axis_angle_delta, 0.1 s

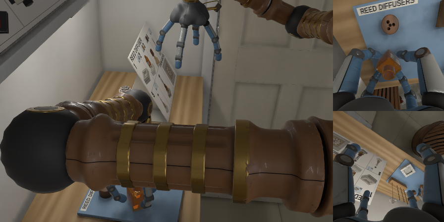R 581 -523 294, 0 0 -100, 0 100 0, 195, tips 0 -110 179, 109 0 179, 0 109 179, -109 0 179. L 574 -49 57, 0 0 -100, 71 -70 0, 68, tips 0 45 178, 43 0 178, 0 -43 178, -43 0 178. Camera 269 619 787, 27 -80 -53, -94 -33 2

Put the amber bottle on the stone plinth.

right position: 0.0 0.0 0.0; rotation: -0.79 -0.61 0.10 0.1
left position: 0.0 0.0 0.0; rotation: -0.61 -0.68 -0.41 0.1; gripper: 7.2; thumb: 0.0 0.1 0.1; index: 0.2 0.0 0.1; middle: 0.0 -0.3 0.1; ring: -0.3 0.0 0.1
